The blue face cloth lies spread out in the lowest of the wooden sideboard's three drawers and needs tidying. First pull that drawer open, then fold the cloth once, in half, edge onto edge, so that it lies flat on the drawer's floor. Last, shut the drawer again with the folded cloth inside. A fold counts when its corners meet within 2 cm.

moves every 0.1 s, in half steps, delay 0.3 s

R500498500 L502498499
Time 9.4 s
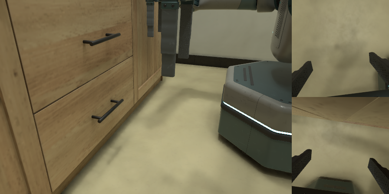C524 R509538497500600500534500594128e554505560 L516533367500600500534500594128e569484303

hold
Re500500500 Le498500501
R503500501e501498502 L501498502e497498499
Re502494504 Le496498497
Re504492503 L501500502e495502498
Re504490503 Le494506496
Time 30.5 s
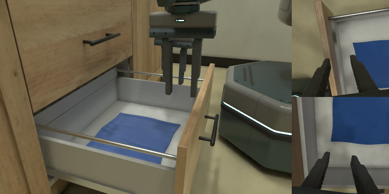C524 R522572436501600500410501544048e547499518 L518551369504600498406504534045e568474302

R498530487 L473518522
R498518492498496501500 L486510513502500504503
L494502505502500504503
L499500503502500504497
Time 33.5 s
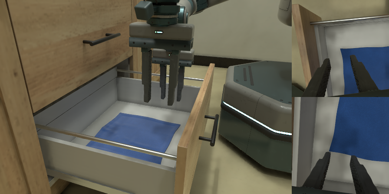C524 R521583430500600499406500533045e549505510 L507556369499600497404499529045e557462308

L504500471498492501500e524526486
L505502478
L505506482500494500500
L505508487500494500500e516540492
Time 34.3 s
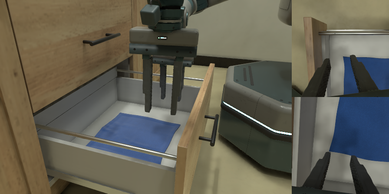C524 R521583430500600499406500533045e549505510 L508558360498600497402499520045e567473303

L499512516504502498500
L497512521e493560512
L495512527504504498500e487558515
L491510531502504499500e480552519
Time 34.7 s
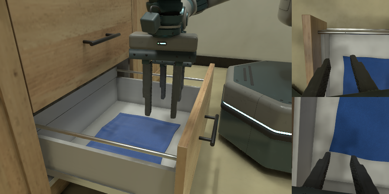C524 R521583430500600499406500533045e549505510 L508560361499600498402500519045e568481303

L490508534502506499500
L489504537502506499500e474544524
L488502539502506499500e472538525
L487500537500508500500
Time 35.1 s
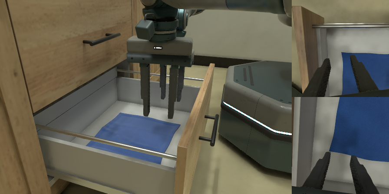C524 R521583430500600499406500533045e549505510 L506563366501600500402501521045e566491305

L485498538500508500500e470532526
L486496536500508500500
L485494534501508502500e471518523
L487494533499508503500
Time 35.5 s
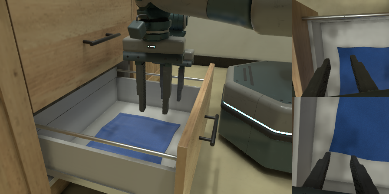C524 R521583430500600499406500533045e549505510 L504564374502600501403501526045e560500310

L488492530499506503500e477512520
L490492525498506501500
L492492520
L494496519500504500500e484506512
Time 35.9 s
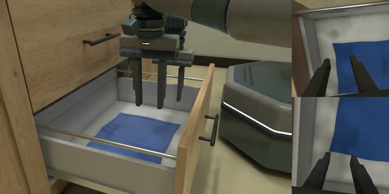C524 R521583430500600499406500533045e549505510 L501563380501600500405501531045e555503315

L495496513501504502500
L495494509
hold
hold
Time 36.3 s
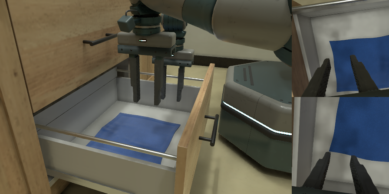C524 R521583430500600499406500533045e549505510 L500563383501600500406501533045e552504317

hold
R501500502 L501502502
R503504501 L503508501
R503510501 L503518501
R502514499500500500503 L504528500500500500503
R502518499 L504538500
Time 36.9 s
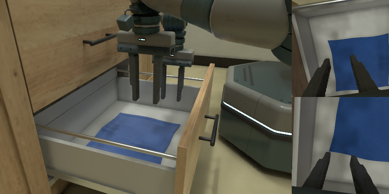C524 R521583430500600499406500533045e549505510 L499562383500600500406500534045e552504317

R502522499500500500495 L505546497498500501495
R502528499 L505554497
R504532498 L508560498
R504534498 L510564497
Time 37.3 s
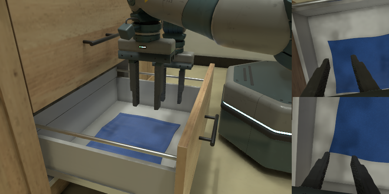C524 R521586430500600499406500533048e550507509 L500567383500600500406500534048e553506317

R504534498e506514490 L510564497
R504534498 L510566497
R504536498501500502497 L510568497500500500497
R504534498501500502507 L510568497500500500507
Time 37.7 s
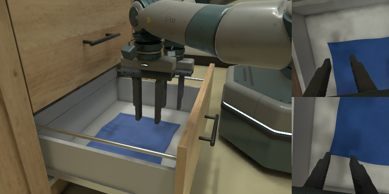C524 R522592430500600499406500533043e551510508 L501578383500600500406500534043e555510318

R502534499 L511564499
R500530500 L510560497
R499528498 L508554498
R502522499 L504546500
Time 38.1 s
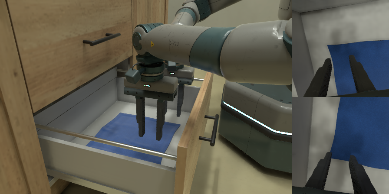C524 R522599429500600500406500533040e552513507 L503591382501600500406501534040e557514318

R502518499500500500503 L502538499
R500512500 L502528499501500502503
R500508500500500500495 L502518499
L500506500500500500496
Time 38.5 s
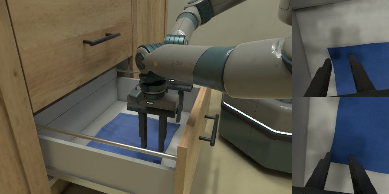C524 R522604429500600500406500533040e554516505 L504602382501600500406501534040e559519320

hold
L500498500
R500498500
hold
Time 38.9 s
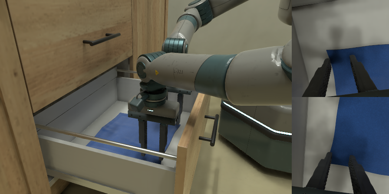C524 R522606429500600500406500533038e554517504 L504606382500600500406500534041e560521320

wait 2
R500502500 L500500500
R500504500 L498502501
R498510501 L498508501
R498514501 L498512501
R498516501 L498514501
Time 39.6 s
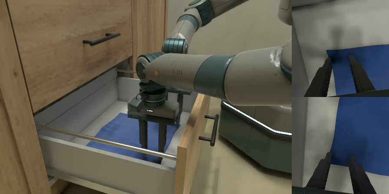C524 R522607429500600500406500533038e554517504 L504607382501600500406501534039e559521320

R498514501 L498512501
R496512502 L498510501
R496508502 L498508501
R498504501
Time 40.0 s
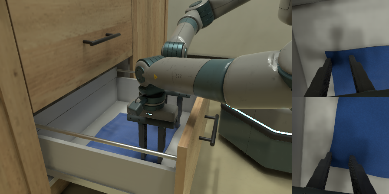C524 R522610429500600500406500533038e555519503 L504609382501600500406501534039e559522321

hold
hold
R501502502498500501497 L500500500501500502496
hold
L500502500
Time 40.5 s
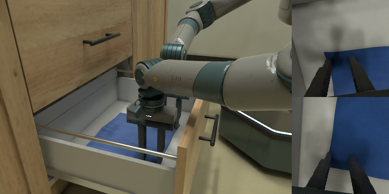C524 R521611429500600500406500533038e556519503 L503611382501600500406501534039e559523322

R501504502500500500497
hold
hold
hold
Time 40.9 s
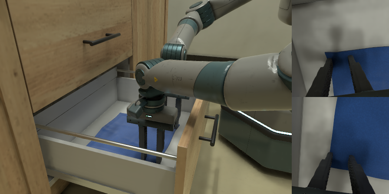C524 R521611429500600499406500533033e556520503 L503611382500600500406500534035e560523322

hold
hold
R501502502500502500505
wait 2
R501504502500500500497
hold
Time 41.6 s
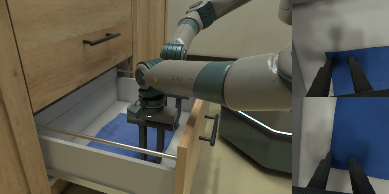C524 R521611429500600499406500534037e556520503 L503611382500600500406500534035e560523322

hold
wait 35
R503504501500500500496 L500502500500500500496
hold
L501502502
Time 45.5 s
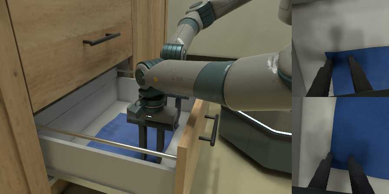C524 R521611429500600499406500534035e556520503 L503611382500600500406500534035e560523322

hold
hold
hold
hold
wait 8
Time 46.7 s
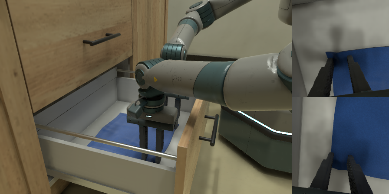C524 R521611429500600499406500534031e556520503 L503611382500600500406500534031e560523322

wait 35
R501504502500500500496 L501502502500500500496
hold
hold
hold
hold
hold
hold
hold
hold
hold
hold
hold
hold
hold
hold
hold
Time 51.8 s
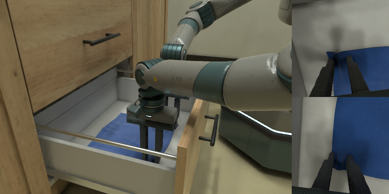C524 R521611429500600499406500533027e556520503 L503611382500600500406500534027e560523322

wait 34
R503504501500500500496 L500502500500500500496
hold
hold
hold
R501504502500500500496 L501502502500500500496
hold
hold
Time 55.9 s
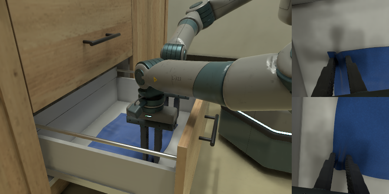C524 R521611429500600499406500533023e556520503 L503611382500600500406500534023e560523322

hold
R501504502500500500496 L502502499500500500496
hold
hold
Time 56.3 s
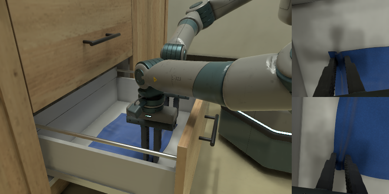C524 R521611429500600499406500533020e556520503 L503611382500600500406500534019e559523322

hold
R503504501500500500496 L502502499500500500496
hold
hold
hold
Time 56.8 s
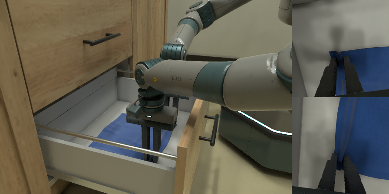C524 R521611429500600499406500533012e556520503 L503611382500600500406500534012e560523322

R501504502500500500497 L502502499498500501497
L503502501498500501497
hold
hold
hold
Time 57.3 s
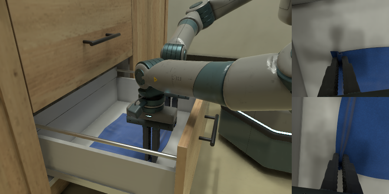C524 R521611429500600499406500533010e556520503 L503611382500600500406500534010e560523322

R503504501500500500497 L500502500500500500497
hold
hold
hold
hold
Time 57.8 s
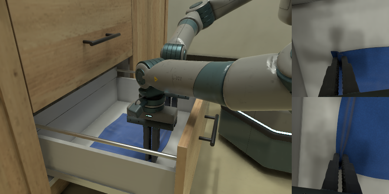C524 R521611429500600499406500533008e556520503 L503611382500600500406500534008e560523322

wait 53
R501502502 L500500500
R501498502 L498496501
R499492503 L498488501
R495484503 L496482502
R493476504501502502500 L495476503501500502500
R490470503 L493472504
R490466503502500504500 L493468504501500502500
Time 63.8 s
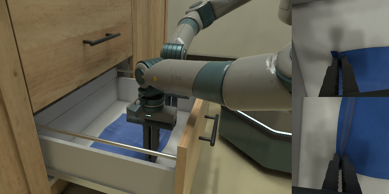C524 R521610429500600499406500533007e556520504 L503610382500600500406500534007e559523322

R490466503e487476502 L491468504501500502500
R491468504 L489470505
R487470506501500502500 L487472504501500502500
R487472504501500502500 L485472505502500504500
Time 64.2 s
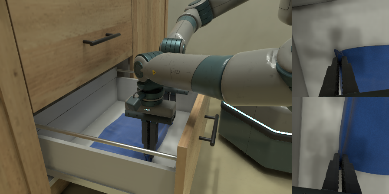C524 R519606430499600500406499534007e554517505 L502606383499600500406499534007e559521321

R487474504502500504500 L485474505
R485474505502500504500 L484476508500500504500
R484476508502500504500 L482476509500500504500
R480478510503500505500 L478476511501500506500e488494503
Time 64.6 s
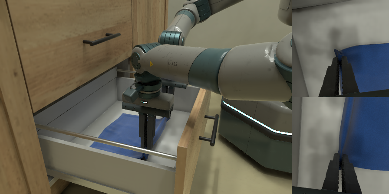C524 R517601431497600500406497533007e552513506 L499601384498600501406498534007e557520321

R477480511501500506500 L476478510503500505500
R472480511501500506500 L474478511503500505500
R469480515501500506500 L470478512504500507500
R469482515504500507500 L469480513502500508500
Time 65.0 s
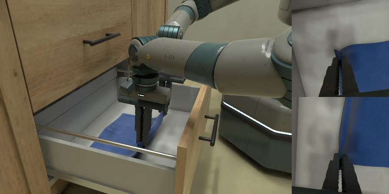C524 R514596432495600502406495533007e551510506 L496596385495600502406495534007e556519322

R469482515504500507500 L469482513502500508500
R470484512504500507500 L472484511501500506500
R474486511501500506500 L474484511503500505500
R482490509500500504500 L482488509
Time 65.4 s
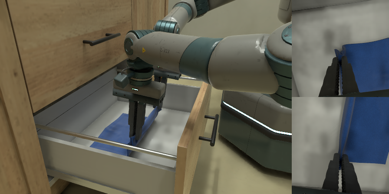C524 R509593434491600503406491533007e550508507 L491593387491600503406491534007e554519323

R487492506502500504500 L487492506502500504500
R493494504 L493494504
R498496501501500502500
hold
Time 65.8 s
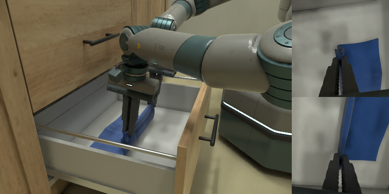C524 R504591436488599504407487533007e549506508 L486591389488599505407487534007e552519325

hold
R503496501 L502496499
R504492500 L506492499
R508486498499500498500 L510488497
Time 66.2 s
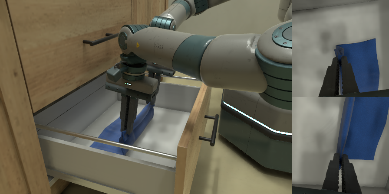C524 R503590437487599505407486533007e549506508 L485590390487599505407486533007e552520325

R513482496 L513482496499500498500
R517478494498500496500 L519476493498500496500
R522474494e495486504 L522470491
R525470492498500496500 L524468490498500496500
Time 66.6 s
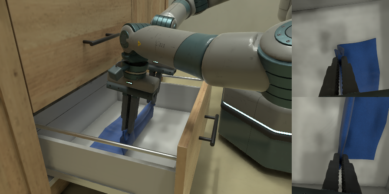C524 R504589436487599504407486533007e549505508 L486589389487599505407486533007e552519324

R529466490498500496500 L529468490498500496500
R531466490499500494500 L529468490497500495500
R530464488 L531466490
R530464488498500496500 L529466490497500495500
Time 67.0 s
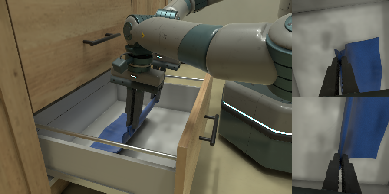C524 R508585435489599503406488533007e548503509 L490584388489599504406489533007e553516322

R529466490497500495500 L531466490499500494500
R530468492 L529466490499500494500
R531468490499500494500 L529466490
R529468490499500494500 L529466490497500495500
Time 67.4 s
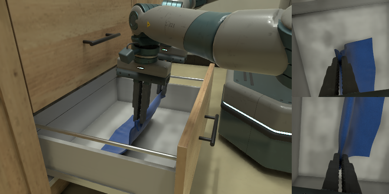C524 R514578433492600502406492533007e547500510 L496578386493600503406492534007e554511318

R529468490 L529468490
R526468489498500496500 L527468491497500495500
R526470489498500496500 L527468491
R526472489498500496500 L525470492498500496500
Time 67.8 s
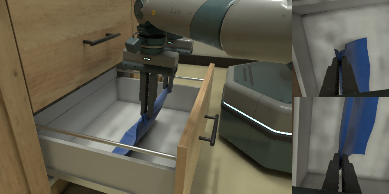C524 R518573431495600502406495533007e547499511 L500573384495600502406495534007e555507316

R527472491498500496500e496486497 L525470492498502496500
R525470492498500496500 L522470491
R521470492 L521470492500500496500
R522472494 L521472492
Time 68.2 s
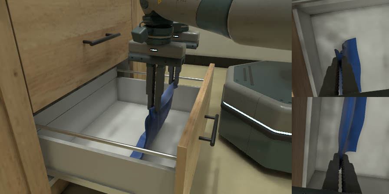C524 R524567429498600500406498533007e546496511 L506567382498600501406498534007e557502313

R520472495499500498500 L519472493
R516472497 L517474494499500498500
R516474497501500497500 L515476495
R514478497 L513478496
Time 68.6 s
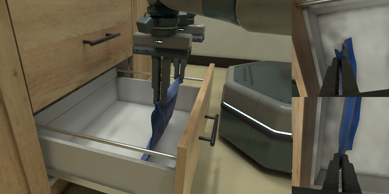C524 R527563428499600500406499534007e546494511 L509562381499600501406499534007e557498311

R513480496 L512478497
R510482497 L510480497
R508484498 L508484498
R506488499 L506490499
